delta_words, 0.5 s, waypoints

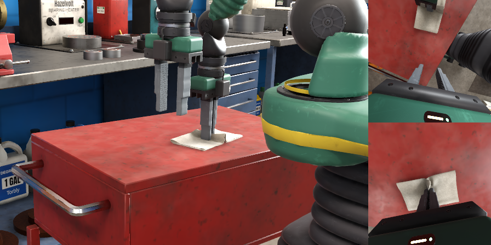R 68 347 1268, -1 100 0, 59 0 81, 4. L -18 240 1077, 0 100 0, 80 0 -60, 41. Base. Camera 1181, 1 24 97, 100 -3 0

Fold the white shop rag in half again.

R left 3 up 47 near 4 tipnear 3 tipleft 2 open 2 L away 1 B500500500
